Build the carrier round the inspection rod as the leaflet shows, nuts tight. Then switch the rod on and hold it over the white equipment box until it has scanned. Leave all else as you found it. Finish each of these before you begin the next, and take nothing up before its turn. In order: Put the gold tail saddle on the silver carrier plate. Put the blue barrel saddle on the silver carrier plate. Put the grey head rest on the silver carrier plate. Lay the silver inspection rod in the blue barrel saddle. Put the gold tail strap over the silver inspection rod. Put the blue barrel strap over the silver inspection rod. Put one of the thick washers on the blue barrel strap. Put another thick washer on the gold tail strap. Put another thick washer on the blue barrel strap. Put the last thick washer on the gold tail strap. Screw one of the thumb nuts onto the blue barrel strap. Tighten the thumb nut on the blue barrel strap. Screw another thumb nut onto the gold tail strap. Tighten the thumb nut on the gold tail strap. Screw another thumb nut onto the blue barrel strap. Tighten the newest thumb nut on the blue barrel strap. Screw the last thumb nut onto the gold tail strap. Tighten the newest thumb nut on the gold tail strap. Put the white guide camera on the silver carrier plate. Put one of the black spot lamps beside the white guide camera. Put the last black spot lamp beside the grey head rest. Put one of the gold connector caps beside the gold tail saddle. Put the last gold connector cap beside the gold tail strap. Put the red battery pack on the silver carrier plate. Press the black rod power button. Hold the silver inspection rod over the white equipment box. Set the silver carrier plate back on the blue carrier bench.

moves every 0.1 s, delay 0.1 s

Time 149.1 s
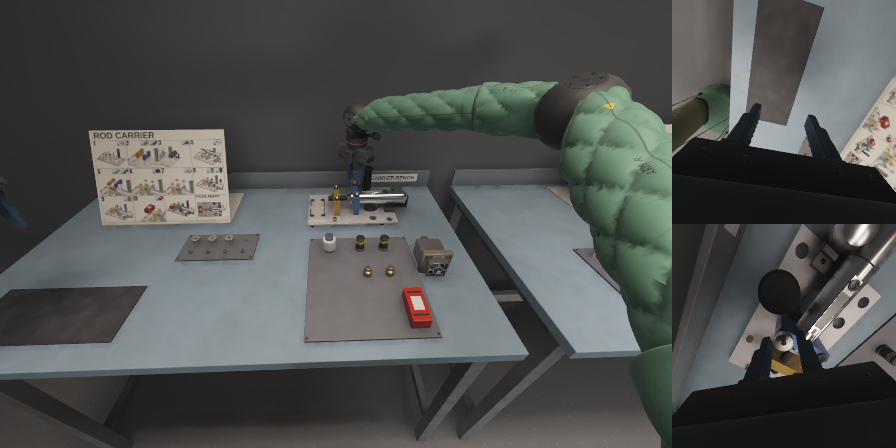C538 R516613451500600500582500443033e599531358 L341586343500600500493500600062e306552222 E500538

R502500499500444500500
R501499499500445501500e494512504
R501499499500445500500
R501498498500446500500
R501498498500445500500
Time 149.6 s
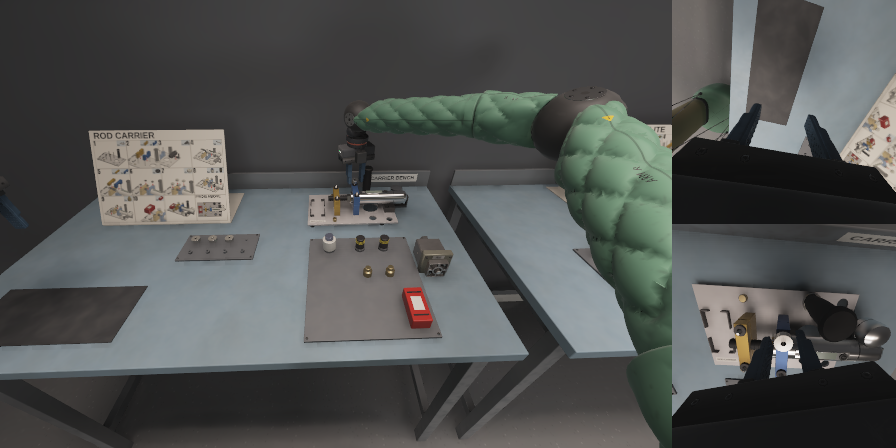C538 R516614452500600500590500543033e601536359 L341586343500600500493500600062e306552222 E500538

R501498499500445500500
R500499499500445500500e491509504
R501500499500445500500
R501498499500445500500
R501498499500444500500
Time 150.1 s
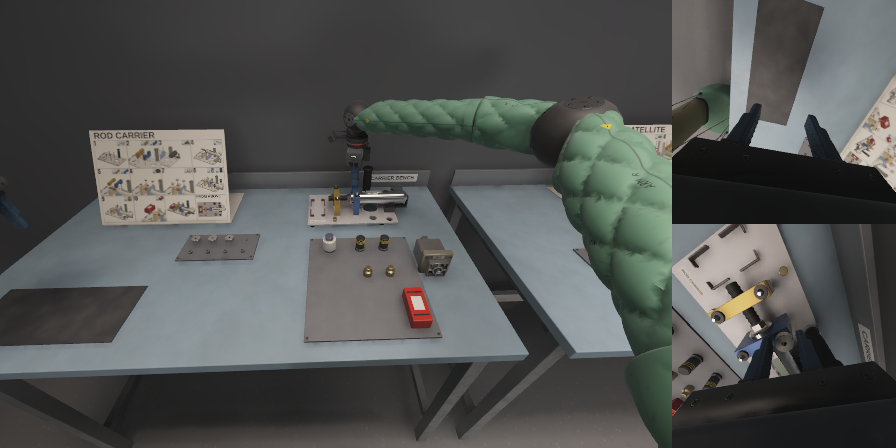C538 R516614451500600500509500600033e602540359 L341586343500600500493500600062e306552222 E500538

R501498499500445500500
R501499499500445500500
R501499498500445500500e491507504
R501499498499445500500
R501497499500445500500
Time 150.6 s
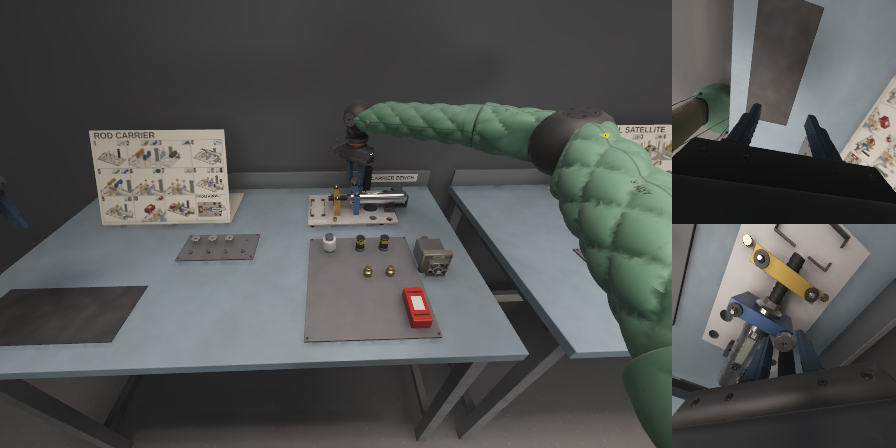C538 R516614451500600500418500558033e603543359 L341586343500600500493500600062e306552222 E500538

R501499499500445500500
R501499499500445500500
R501499499500448500500
R501498499500469500500
R501498499500488500500
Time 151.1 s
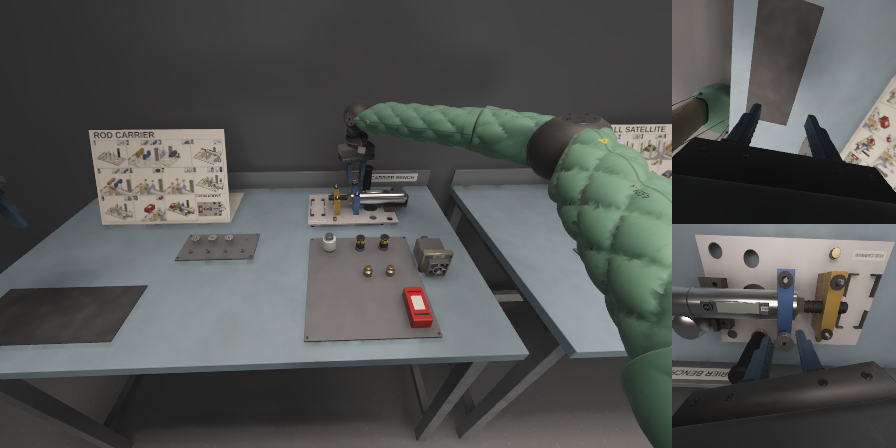C538 R516613451500600500408500461033e604546359 L341585343500600500493500600062e306552222 E500538

hold
hold
R501499498500498500467e491501503
R501499498500500500500
R501498499500520500500
